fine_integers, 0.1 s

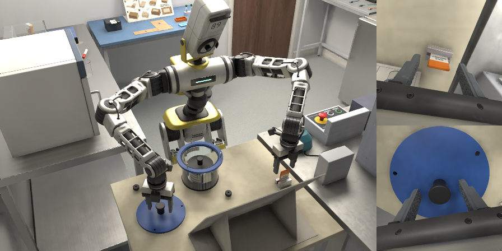R 504 -333 34, 0 0 -100, 53 85 0, 70. L 531 178 84, 0 0 -100, -8 100 0, 68. Base. Camera 1375 -502 1061, -76 26 -59, 34 94 -3
50417,-33345,3350,-8592,-30198,-9,6985,53136,17844,8445,1209,-31346,-19,6827,0,0,0

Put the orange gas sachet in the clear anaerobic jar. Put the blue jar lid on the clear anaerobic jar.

50440,-33249,2550,-8594,-30220,-20,6985,53109,17748,7745,1193,-31367,-12,6827,1,2,5
